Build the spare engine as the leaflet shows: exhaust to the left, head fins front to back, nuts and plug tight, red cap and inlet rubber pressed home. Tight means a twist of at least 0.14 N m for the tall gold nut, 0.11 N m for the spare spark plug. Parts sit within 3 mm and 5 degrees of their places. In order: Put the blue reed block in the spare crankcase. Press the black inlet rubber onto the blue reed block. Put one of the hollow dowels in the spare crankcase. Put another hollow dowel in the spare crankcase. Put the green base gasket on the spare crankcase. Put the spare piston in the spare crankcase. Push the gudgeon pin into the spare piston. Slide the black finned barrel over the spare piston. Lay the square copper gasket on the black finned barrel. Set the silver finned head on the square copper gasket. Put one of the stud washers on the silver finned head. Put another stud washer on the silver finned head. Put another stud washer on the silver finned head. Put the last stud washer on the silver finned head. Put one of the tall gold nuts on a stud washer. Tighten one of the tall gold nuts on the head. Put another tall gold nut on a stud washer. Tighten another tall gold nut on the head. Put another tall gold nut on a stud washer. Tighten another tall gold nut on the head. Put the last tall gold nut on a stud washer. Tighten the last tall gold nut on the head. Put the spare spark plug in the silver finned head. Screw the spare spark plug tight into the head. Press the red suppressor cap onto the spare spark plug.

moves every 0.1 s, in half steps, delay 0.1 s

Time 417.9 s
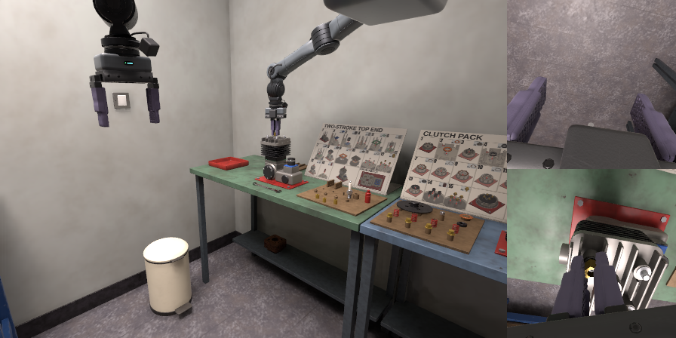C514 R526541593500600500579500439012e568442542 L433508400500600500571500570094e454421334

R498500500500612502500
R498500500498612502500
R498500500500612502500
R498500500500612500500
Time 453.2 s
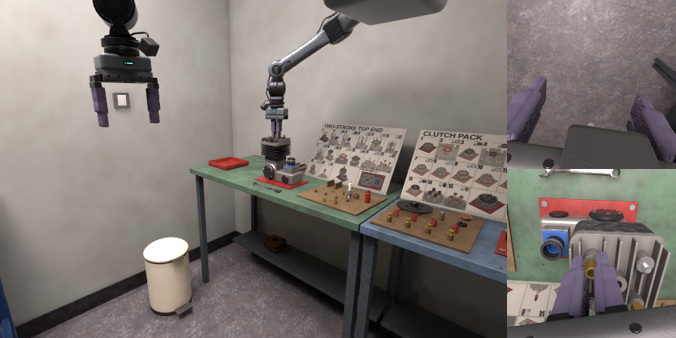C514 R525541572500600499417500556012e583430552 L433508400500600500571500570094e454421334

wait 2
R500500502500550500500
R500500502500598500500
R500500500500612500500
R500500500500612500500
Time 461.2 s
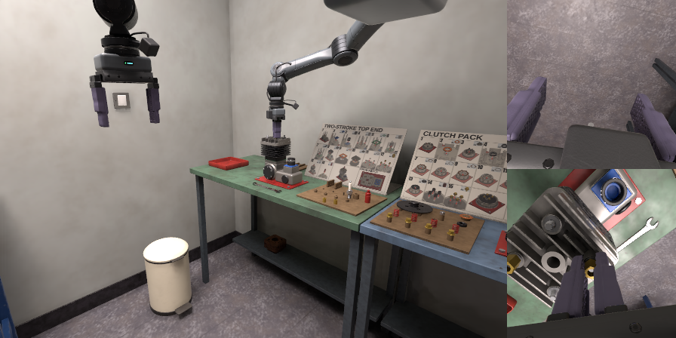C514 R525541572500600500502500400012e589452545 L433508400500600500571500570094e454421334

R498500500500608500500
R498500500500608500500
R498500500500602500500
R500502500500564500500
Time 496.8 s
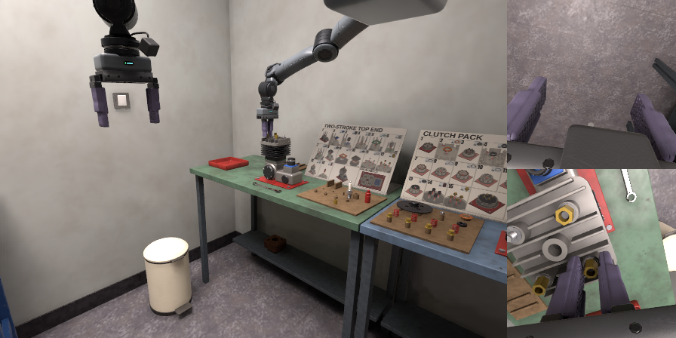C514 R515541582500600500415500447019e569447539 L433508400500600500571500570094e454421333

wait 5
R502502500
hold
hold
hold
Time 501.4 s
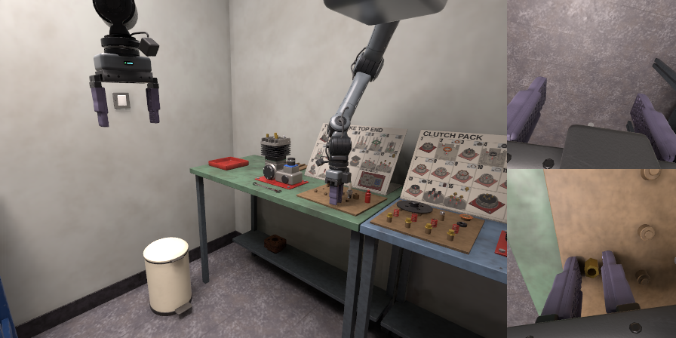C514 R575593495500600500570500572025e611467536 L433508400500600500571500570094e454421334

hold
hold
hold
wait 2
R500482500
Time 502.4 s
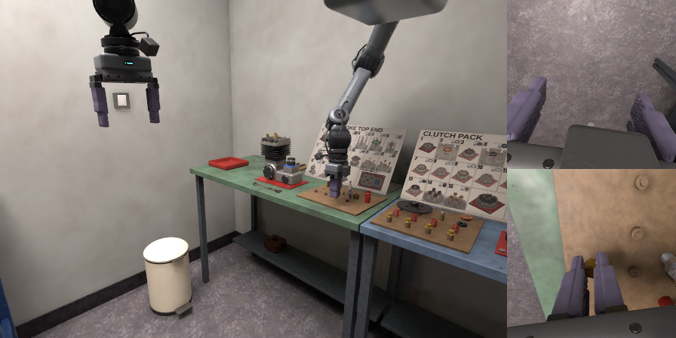C514 R572583502499600500560500580012e611459543 L433508400500600500571500570094e454421333

R457436596500446498500
R459436594500444498500e479432537
R457434596500446500500e482430533
R457434596498446500500
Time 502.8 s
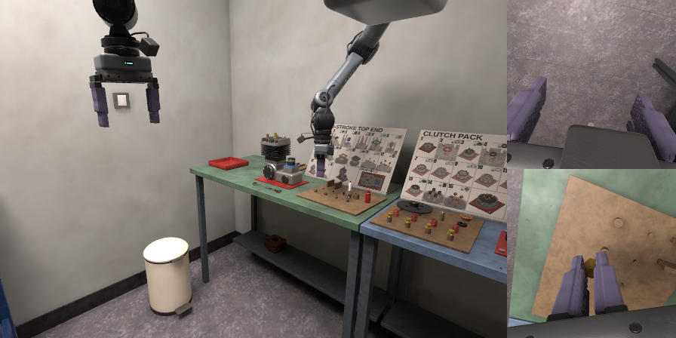C514 R562569523500600500522500598012e608443552 L432508400500600500571500570094e454421333

R457436594500446500500
R457436596500446500500
R459436594500446500500
R457436594500446500500
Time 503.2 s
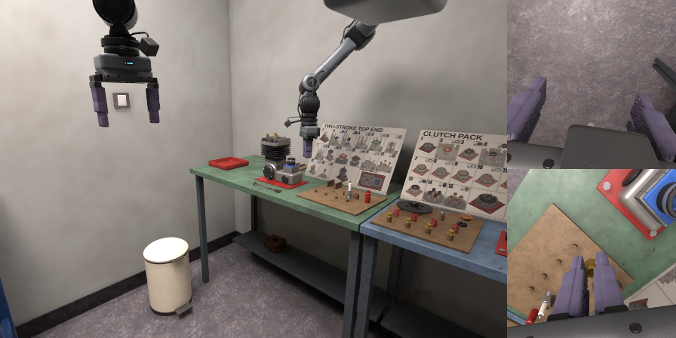C514 R553554544499600499480500598012e605431556 L433508400500600500571500570094e454421333

R457436594500444498500
R455438596502444500500
R454442600502444500500
R455454604500442498500
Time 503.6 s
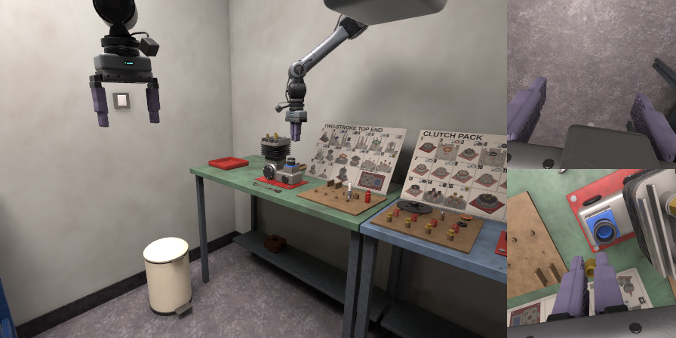C514 R543540566499600500441500580012e598421557 L433508400500600500571500570094e454421334

R454468598500444500500
R471490560500464500500
R493510519
R502514498502498500500
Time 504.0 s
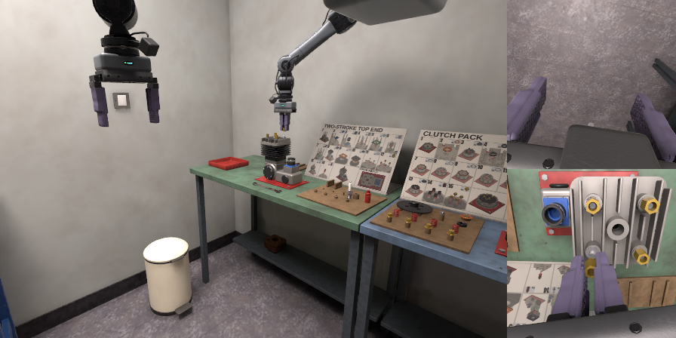C514 R535535583500600499418501557012e588420555 L432508400500600500571500570094e454421334

hold
hold
hold
R498508500
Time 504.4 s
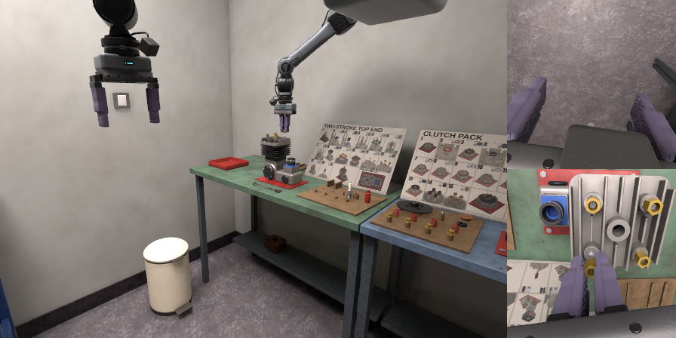C514 R536536582500600500418500557012e588420555 L433508400500600500571500570094e454421334

R498516500
R498516498
R500512498
R500510500
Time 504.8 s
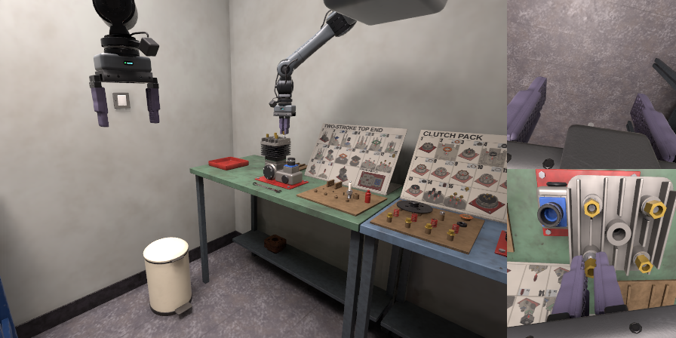C514 R535539582500600500418500557012e587422555 L433508400500600500571500570094e454421334

R500510500
hold
hold
R498504500500550500500
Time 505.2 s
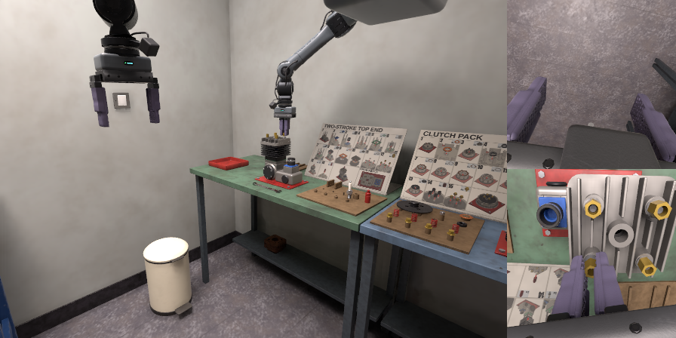C514 R536540582500600500418500557012e587423555 L433508400500600500571500570094e454421334

R498504500500598500500
R498504500500614502500
R498504500500616502500e512524500
R498504500500616500500
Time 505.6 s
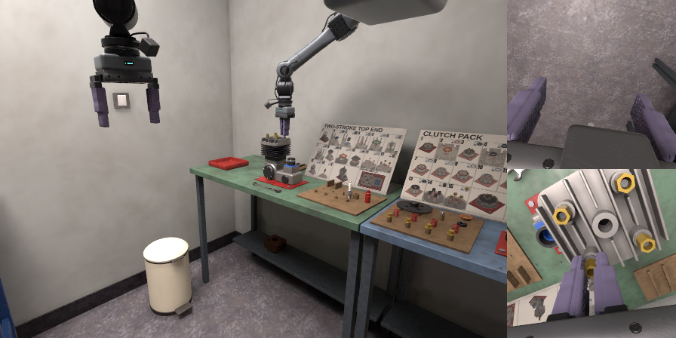C514 R536540582500600500474500597012e589428554 L433508400500600500571500570094e454421334

R498504500500616500500
R498504500500616500500
R498504500500618500500
R498504500500618500500
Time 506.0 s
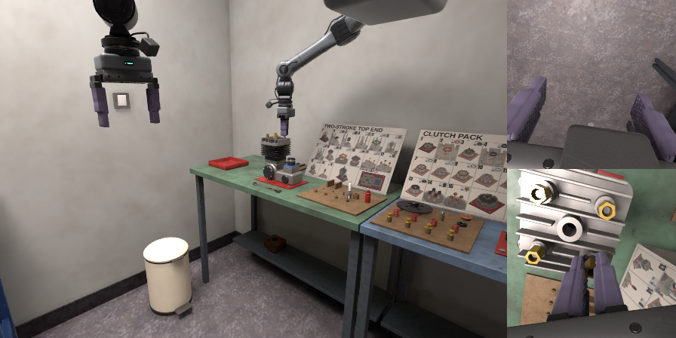C514 R536540582500600500559500581012e592433554 L433508400500600500571500570094e454421334

R498504500500616500500
R498504500500616500500
R498504500500616500500
R498504500500618500500e505518493
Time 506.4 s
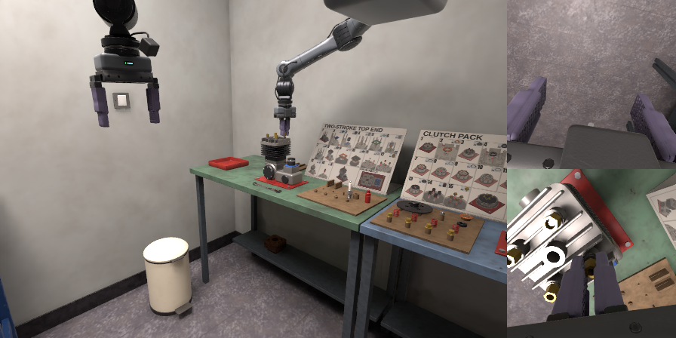C514 R536540582500600500600500505012e594438552 L433508400500600500571500570094e454421333

R498504500500616500500
R498504500500616500500
R498502500500616500500
R498502500500616500500
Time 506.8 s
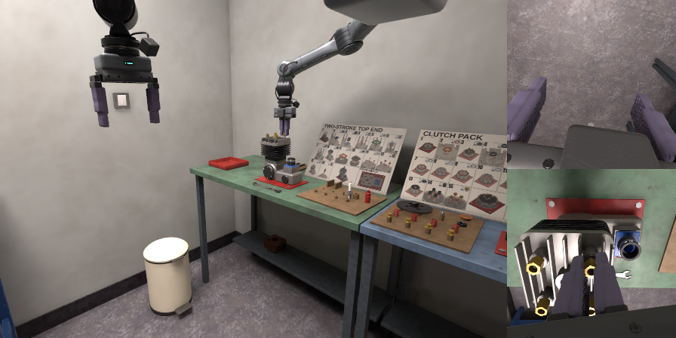C514 R536540582500600500567500426012e595442551 L433508400500600500571500570094e454421334

R498502500500616500500
R498502500500618500500
R498502500500618500500
R498502500500616500500e499512494
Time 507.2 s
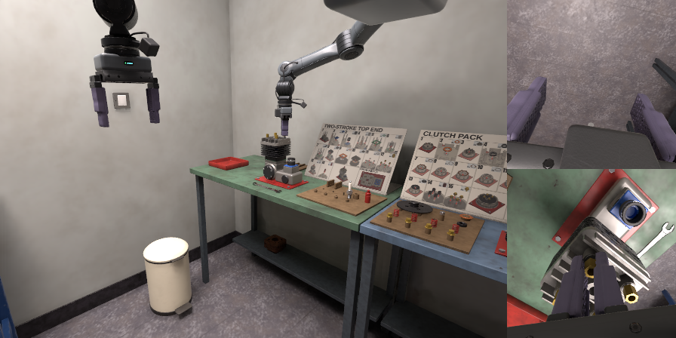C514 R536540582500600500484500401012e595447549 L433508400500600500571500570094e454421334

R498502500500616500500
R498500500500618500500
R498500500500610500514
R498500500500570502507
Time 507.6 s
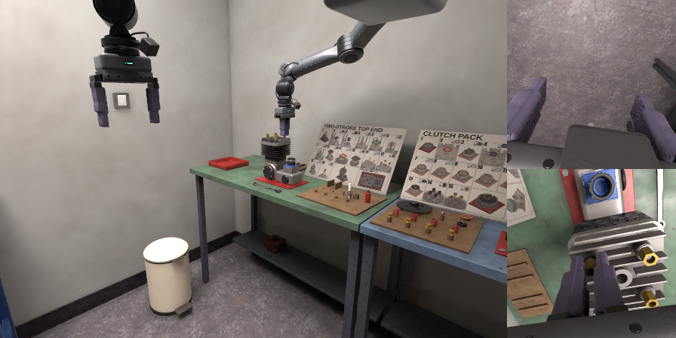C514 R536540582500600500413500450012e595450547 L433508400500600500571500570094e454421334

R498500500500522502500
R498500500500460500500
R500500500500410500500
R502500502500390500500
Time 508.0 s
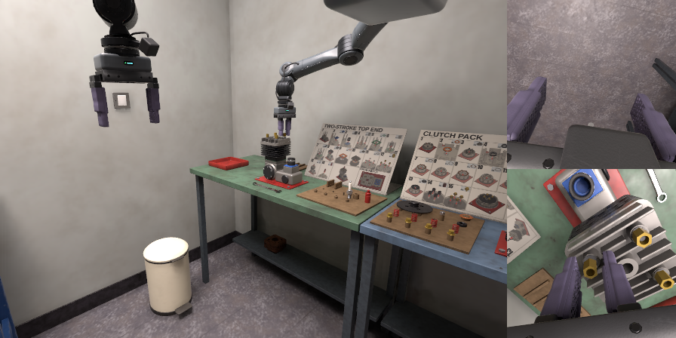C514 R535540582500600500415500448021e595449548 L432508400500600500571500570094e454421333

R502500500500386500500
R498500500500386500500
R500500500500386500500
R500498500500386500500e498476512
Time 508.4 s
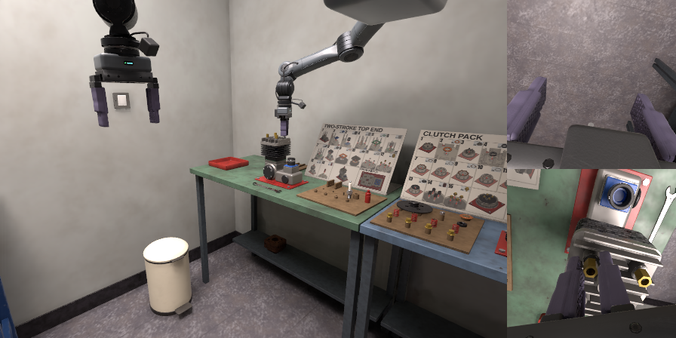C514 R535540582500600500486500401019e595446549 L433508400500600500571500570094e454421334

R502500500500386500500
R500500500500386500500
R500500500500386500500
R500500500500386500500
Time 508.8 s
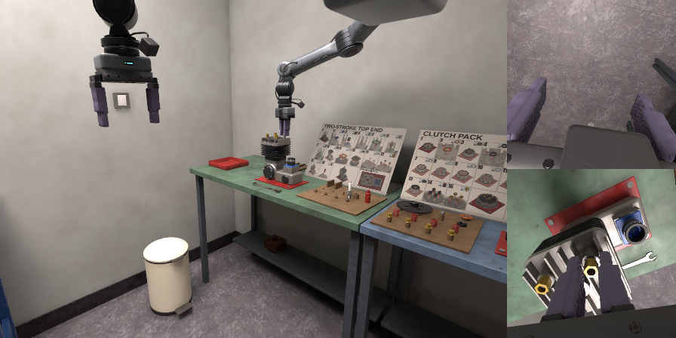C514 R535540582500600500567500426019e594441551 L433508400500600500571500570094e454421333

R500500500500388500500
R498500500500388500500
R498500500500386502500
R500500500500386502500
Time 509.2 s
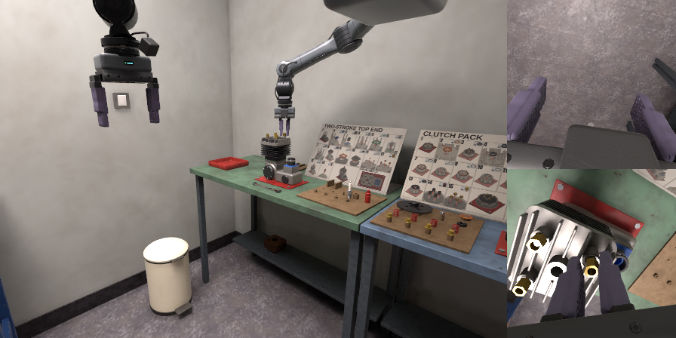C514 R535540582500600500600500504019e593437553 L433508400500600500571500570094e454421333

R502500500500386500500e491470506
R500498500502386500500
R498498500500386500500
R502500500500386500500
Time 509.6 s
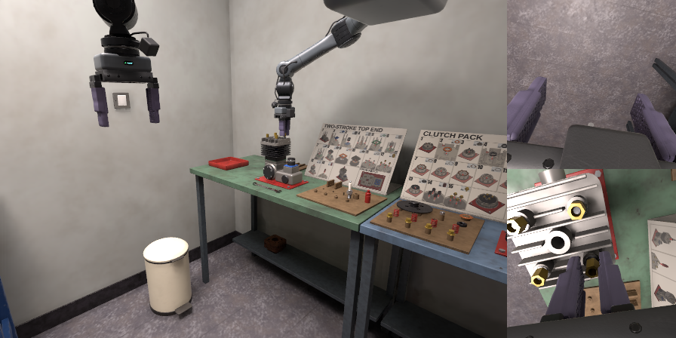C514 R535540582500600500560500580019e591431554 L432508400500600500571500570094e454421334

R498500502500388502500
R502500500500388500500
R500500500500386500500
R500500500500386500500
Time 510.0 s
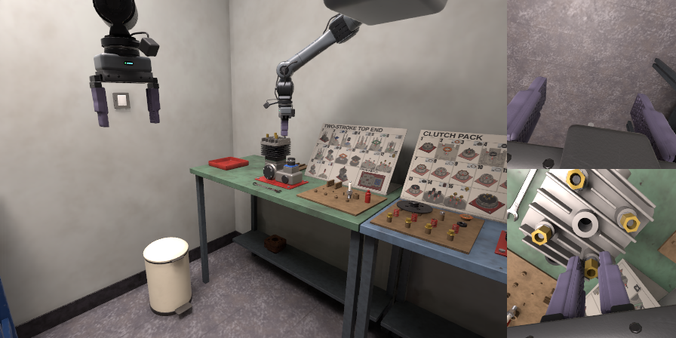C514 R536540582500600500477500597019e589427555 L433508400500600500571500570094e454421334

R500500500500394500481
R500500500500436500500
R500500500500480500500
R500500498
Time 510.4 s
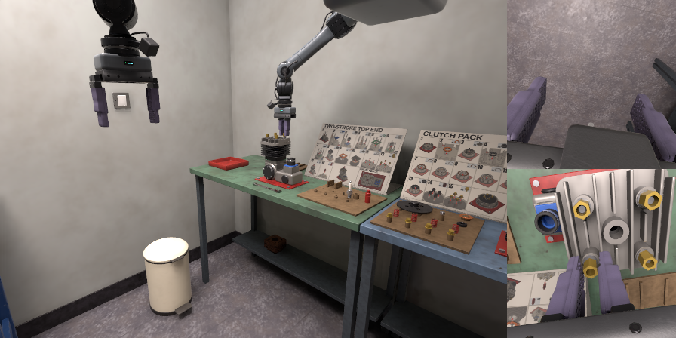C514 R535540582500600500425500566017e587424555 L433508400500600500571500570094e454421334

hold
hold
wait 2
R498500500500548500500
R498500500500596500500
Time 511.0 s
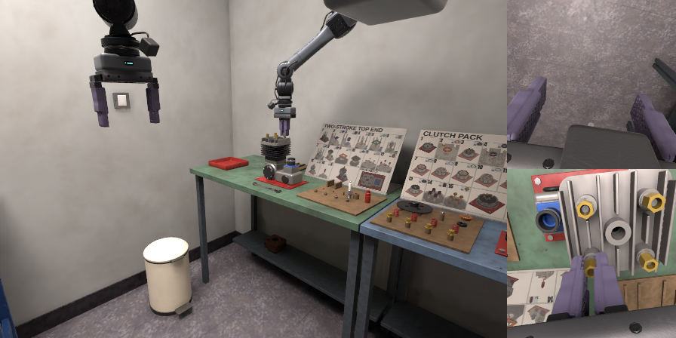C514 R536540582500600499429501570012e587425554 L433508400500600500571500570094e454421334

R498500500500612500500
R498500500500614500500
R498500500500614500500
R498500500500612500500
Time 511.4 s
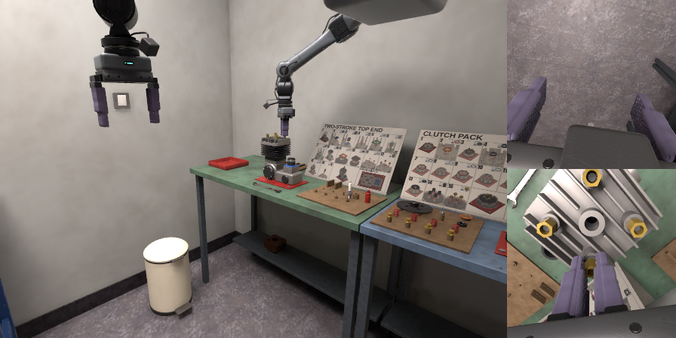C514 R536540582500600500506500600012e590430554 L433508400500600500571500570094e454421334

R498500500500612500500
R498500500500614500500
R498500500500614500500
R498500500500612500500
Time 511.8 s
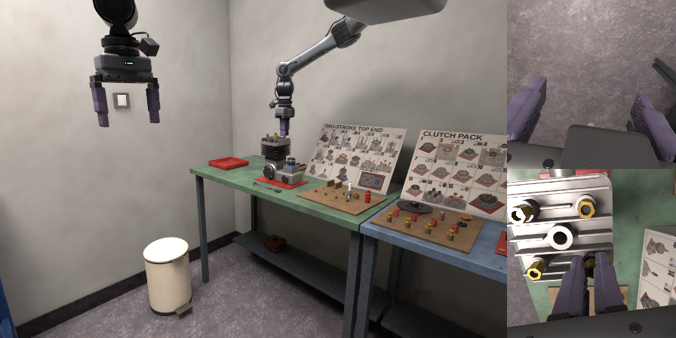C514 R536540582500600500580500560012e593435553 L433508400500600500571500570094e454421333

R498500500500612500500e507514495
R498500500500614500500
R498500500500614500500
R498500500500612500500
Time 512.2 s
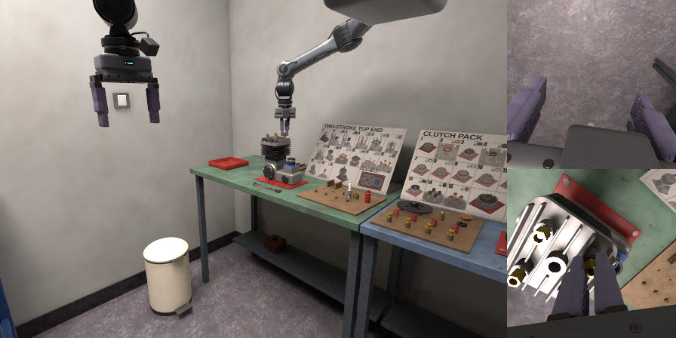C514 R536540582500600500597500477012e594439552 L433508400500600500571500570094e454421334

R498500500500612500500
R498500500500612500500
R498500500500612500500
R498500500500614500500
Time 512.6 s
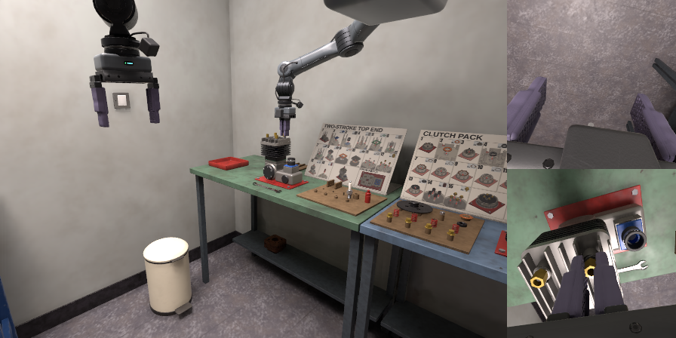C514 R536540582500600500545500411012e595444550 L433508400500600500571500570094e454421334

R498500500500614500500
R498500500500612500500
R498500500500612500500e499512494
R498500500500614500500
